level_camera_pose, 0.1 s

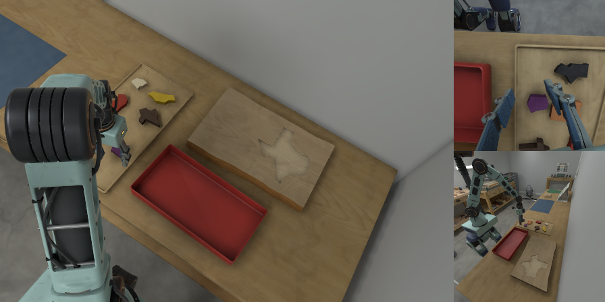R -202 947 480, 0 100 0, -97 0 26, 61. Base. Camera 1015, 11 87 48, 99 -12 0
R449737370500600500403500526061 B500500500

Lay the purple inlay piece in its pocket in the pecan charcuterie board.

R450736376500600500403500522057
